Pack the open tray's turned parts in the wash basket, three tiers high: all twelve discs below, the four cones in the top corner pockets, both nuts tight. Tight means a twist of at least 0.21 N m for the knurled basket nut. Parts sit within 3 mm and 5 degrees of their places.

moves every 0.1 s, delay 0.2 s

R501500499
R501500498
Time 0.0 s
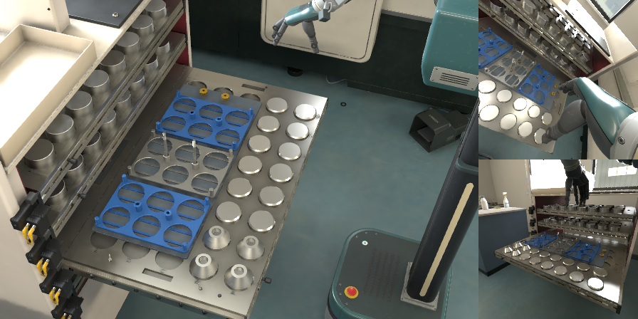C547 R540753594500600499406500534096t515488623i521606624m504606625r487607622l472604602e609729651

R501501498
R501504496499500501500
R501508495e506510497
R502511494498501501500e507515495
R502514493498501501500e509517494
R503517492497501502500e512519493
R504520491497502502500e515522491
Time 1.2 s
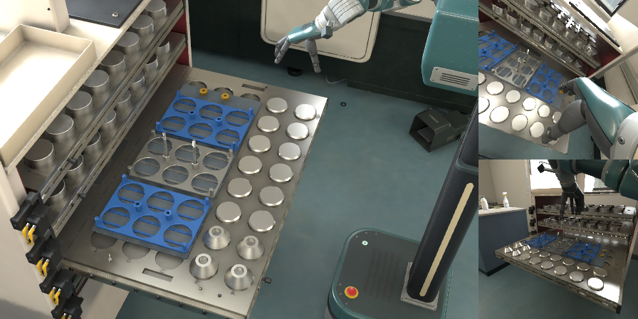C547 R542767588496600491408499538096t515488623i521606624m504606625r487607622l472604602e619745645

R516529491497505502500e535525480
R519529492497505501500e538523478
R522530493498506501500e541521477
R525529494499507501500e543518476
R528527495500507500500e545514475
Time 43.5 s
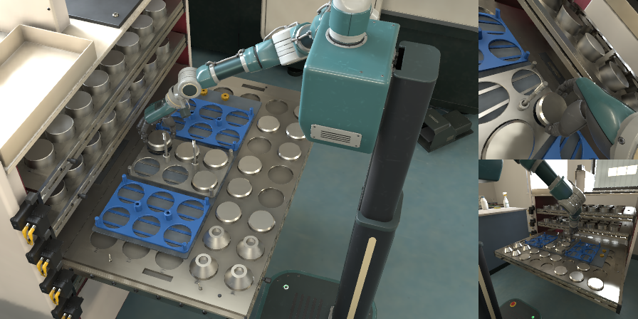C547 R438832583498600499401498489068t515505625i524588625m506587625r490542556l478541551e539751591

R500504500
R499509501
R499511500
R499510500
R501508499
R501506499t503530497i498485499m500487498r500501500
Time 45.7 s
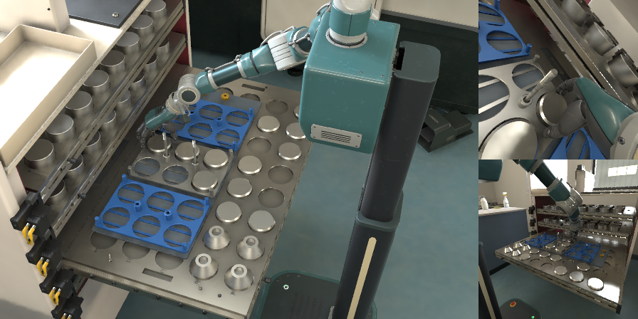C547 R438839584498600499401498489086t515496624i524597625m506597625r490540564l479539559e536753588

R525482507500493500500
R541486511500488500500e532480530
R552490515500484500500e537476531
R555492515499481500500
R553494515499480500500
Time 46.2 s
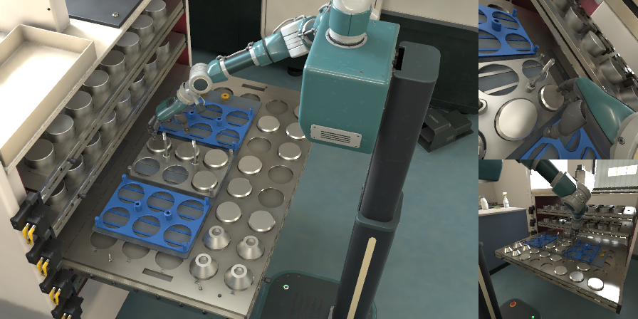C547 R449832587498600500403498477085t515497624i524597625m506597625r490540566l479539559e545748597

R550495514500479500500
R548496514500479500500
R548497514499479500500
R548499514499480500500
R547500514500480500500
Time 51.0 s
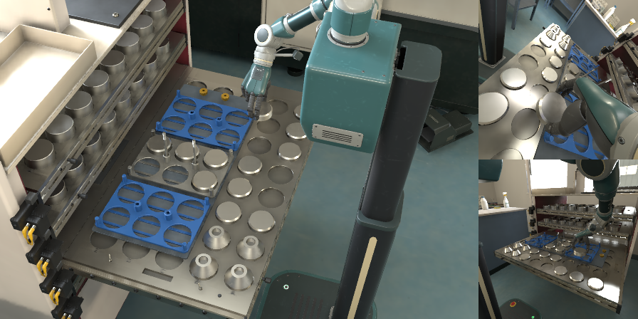C547 R516820604500600500460500408068t515506625i524590626m506588625r490541557l478542551e582720613

R462469467499508500500
R460473465500509501500
R459477464500509501500
R457480463500509500500
R457483463500508500500
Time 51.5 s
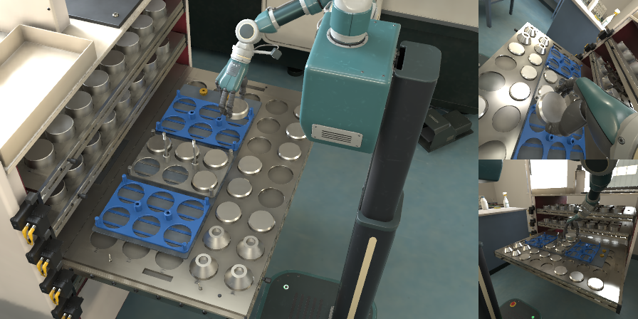C547 R495804588499600500447499415068t515506625i524590626m506588625r490542556l478542551e579717615

R456487462500508501500
R456492462500508501500
R456498462499507500500
R456504463500506500500
R459516465500505501500
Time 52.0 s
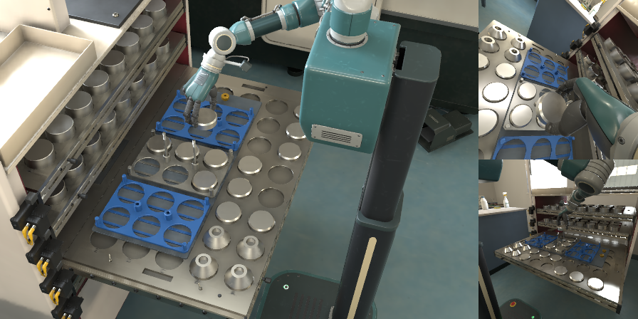C547 R472798569499600500435499424068t515506625i524590626m506588625r490542556l478542551e565730611

R464527469
R475541477
R484549485
R494553492e488519479
R498549496
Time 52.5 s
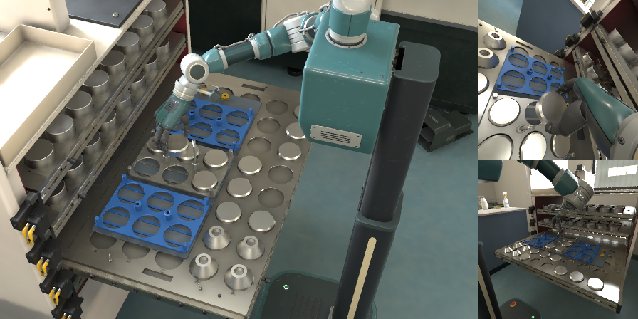C547 R453812554499600499431498427068t515506625i524590626m506588625r490542556l478542551e546746599

R501538499
R502526500
R502513500
hold
R500498499500501500500
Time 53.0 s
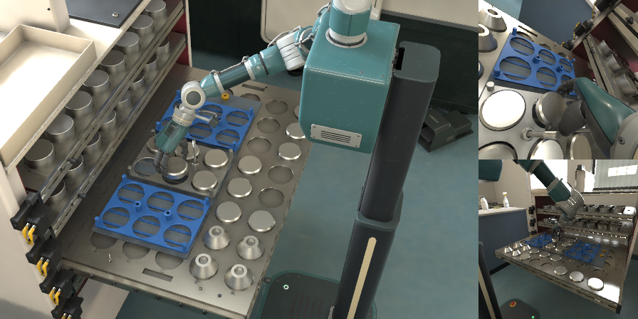C547 R452832553498600499431498427068t515506625i524590626m506588625r490542556l478542551e542754590

R500498499
hold
hold
R500504500
R499509501
R499511501
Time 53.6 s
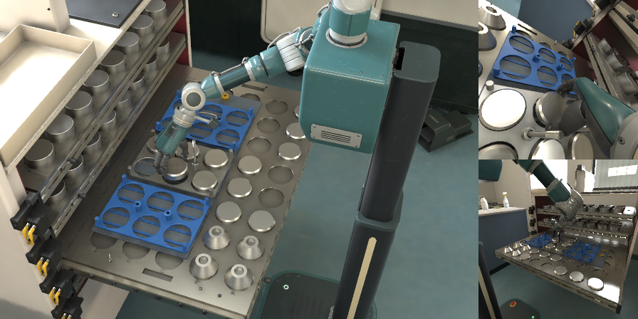C547 R452832553498600499431498428068t515506625i524590626m506588625r490542556l478542551e542754589

R500510500
R501508499
R501506499t503527497i498485499m500488498r500501500
Rt501509500i499495500m500496500
Rt500499500i500501500m500501500r500499500
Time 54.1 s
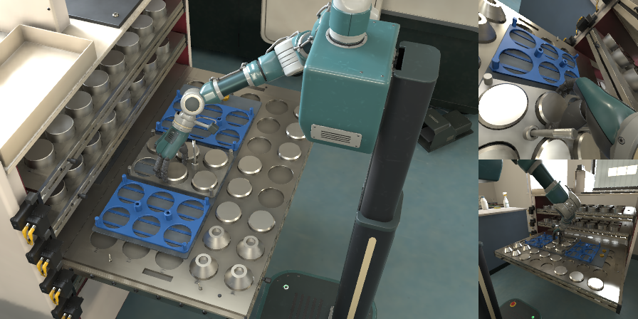C547 R452838553498600499431498428068t515506625i524590626m506588625r490542556l478542551e541756587

R501500499t499499500i500501500r500499500
Rt499499500i500502500m500502500
Rt500499500i500502500m500502500
Rt500494500i500506500m500506500r500500501l500499501
Rt500493500i500506500m500506500r500498503l500500503
Rt500495500i500503500r500499506l501498505
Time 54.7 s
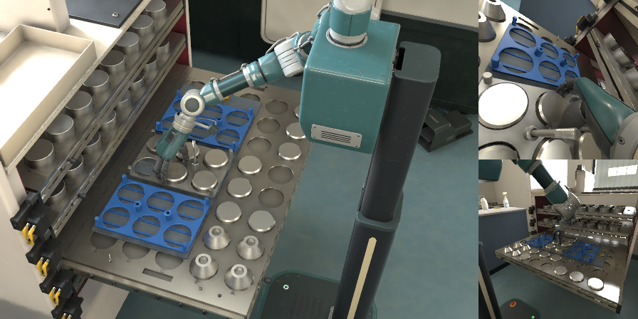C547 R452839554498600499431498428075t515502625i524593626m506591625r490542556l478542551e540756586

Ri500499500r500499504l500499503
Rr500500503
Rr500500502l501499503
Rr500500502
Rr500500502
R500498498r500500502l500500502
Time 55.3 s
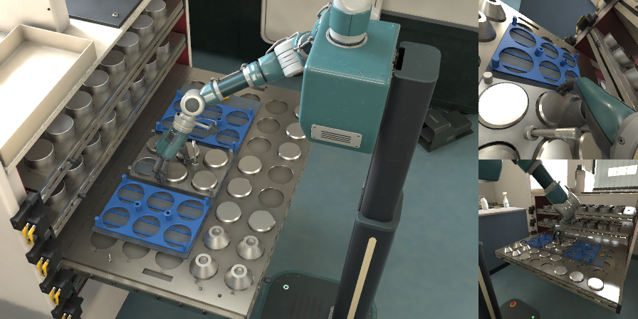C547 R452839554498600499431498428085t515496625i524596626m506597625r490540562l478540556e540756586

R501490496r500500502
R503483492
R511483479500502500500
R520487464500504500500
R530490457500506500500
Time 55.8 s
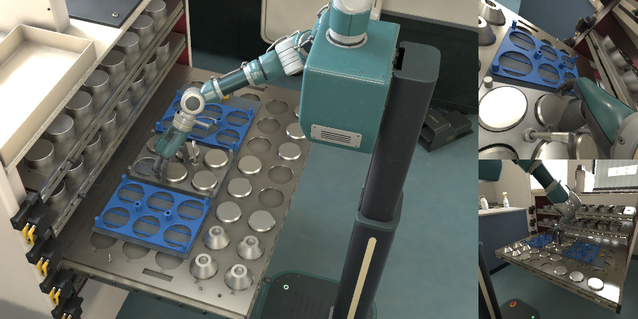C547 R452835552498600499431498428085t515496625i524596626m506597625r490540566l479539560e541755588

R536492457500506500500
R542494460500507499500
R544495464500508499500
R547496468500508500500
R549497470500508500500
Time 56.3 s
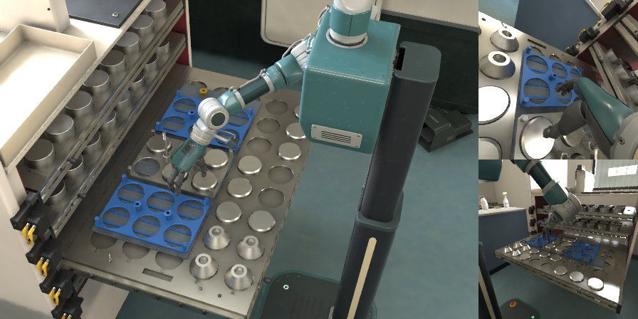C547 R467830533499600499424498435085t515496625i524596626m506597625r490540566l479539560e554759587

R551498473500508500500
R551499476500508500500
R553501479500507500500
R553503481500506499500
R550507484501506499500
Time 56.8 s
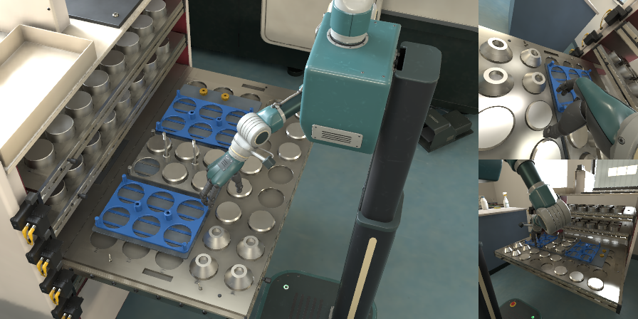C547 R493829518498600499415498447085t515496625i524596626m506597625r490540566l479539560e579763580

R543511488501505500500
R529515492500503500500
R514516496500502500500
R504512499
hold
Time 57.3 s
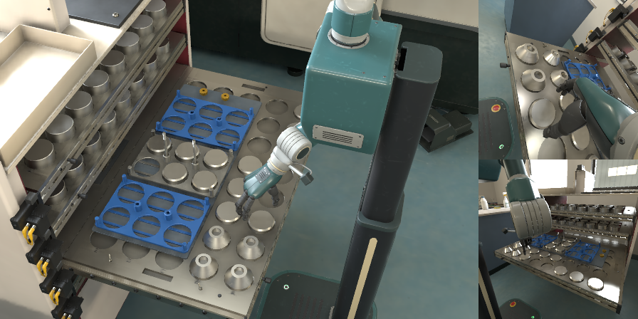C547 R516833511499600499411498455085t515496625i524596626m506597625r490540566l479539560e600760571

hold
hold
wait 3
R498501500
hold
hold
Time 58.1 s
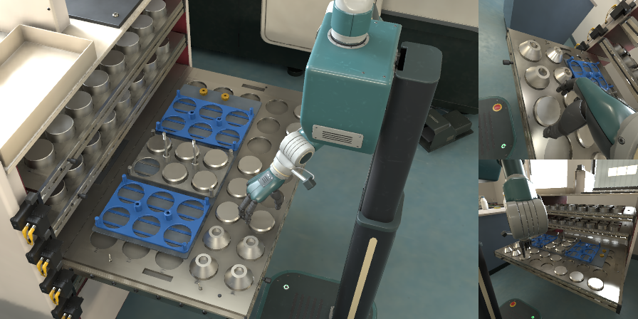C547 R517836511499600499410498456085t515496625i524596626m506597625r490540566l479539560e601760569

hold
R499507500
R499514500
R499517500
R500515500t500502500i500499500m500498500
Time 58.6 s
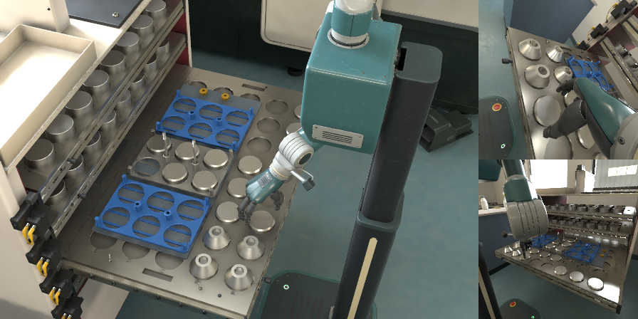C547 R516838511499600499410499456085t515496625i524596626m506597625r490540566l479539560e601761569

R500512499t500503500
R500508499t500513502i499494501m500493500r500500498l500500498
Rt500501500i499500500m500499500r500500501l501500500
R501502500500500500500t500507500i500497500m500496500r500500498l500500498
R500502500t500511500i500496500m500496500r500500497l501500497
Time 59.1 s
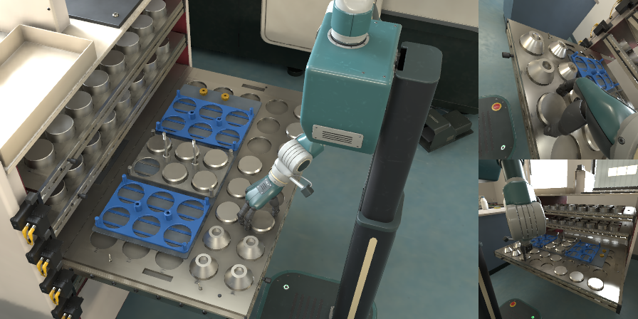C547 R516844511499600499410498456078t515501625i524593626m506593625r490540565l478539559e600762567

Rt501521500i500490501m500490500r500500497
Rt502534497i499484500m500484498r500500497
Rt502536495i499483499m500485497r500500497l500501498
Rt502536494i499482498m500485497l500501498
Rt502537494m500485498r500500497l500501498
Rr500501497l500501498
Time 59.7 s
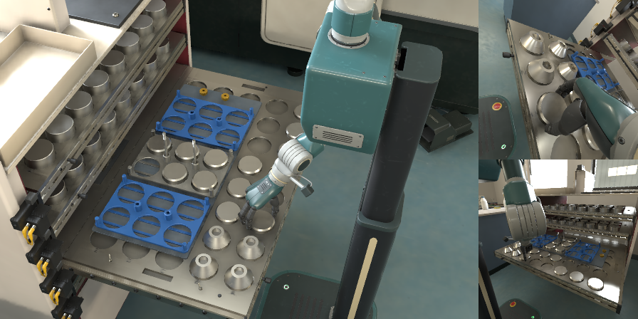C547 R516844511499600499410499456068t515505625i524589626m506587625r490540561l479540555e599762567

R499497500l500501498
R499486499500501501500l500501498
R494473500500504501500i498482499r500501499
R484463502500508500500
R469464506500512500500
R455474510500515500500m500484497r499501499
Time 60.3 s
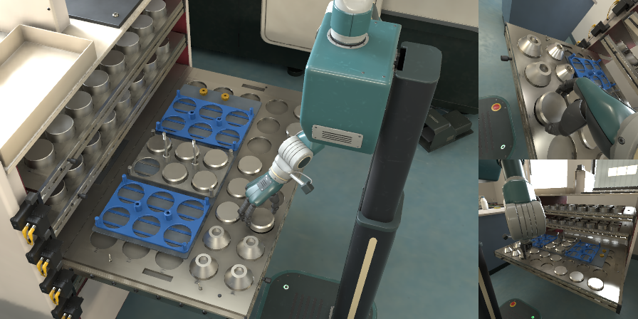C547 R516838512499600499409498458068t515506625i524589625m506588625r490541557l478541552e601761567

R447486514500518500500
R444492516500520500500
R446495517500520500500
R448497519501520500500
R450498520501520501500
